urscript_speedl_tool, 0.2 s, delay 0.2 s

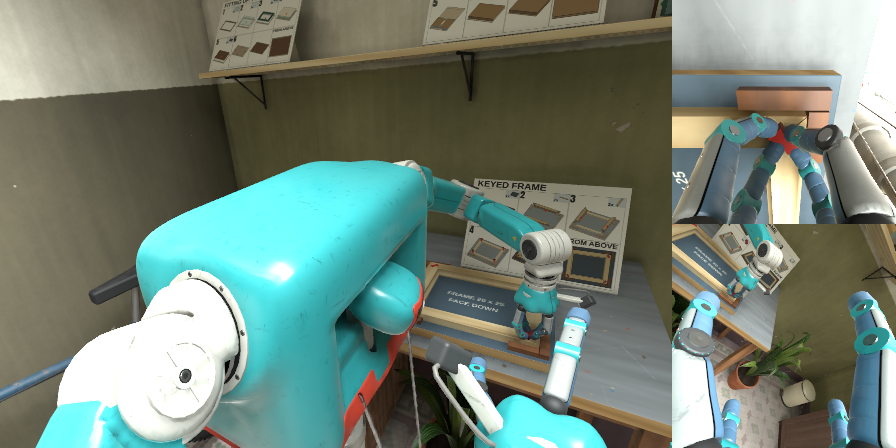R 171 264 212, 65 24 72, 76 -7 -65, 126, tips 0 -73 123, 72 0 123, 0 72 123, -72 0 123. L 393 560 629, 0 100 0, 25 0 -97, 4, tips 0 9 123, 16 0 123, 0 -8 122, -16 0 123. Base. Camera 620, -3 39 92, 100 8 0

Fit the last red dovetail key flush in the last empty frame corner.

speedl(in_tool([0.000, 0.000, 0.000, 0.00, 0.00, 0.00]), a=5) # right
rq_move(0) # right
set_thumb([0.000, 0.000, 0.000]) # right
set_index([0.000, 0.000, 0.000]) # right
set_middle([0.000, 0.000, 0.000]) # right
set_ring([0.000, 0.000, 0.000]) # right
speedl(in_tool([0.001, 0.001, -0.006, 0.00, 0.00, 0.00]), a=5) # left
rq_move(240) # left
set_thumb([0.000, 0.023, 0.006]) # left
set_index([0.027, -0.003, 0.009]) # left
set_middle([0.003, -0.025, 0.010]) # left
set_ring([-0.028, -0.003, 0.007]) # left
set_base([0.000, 0.000, 0.00])
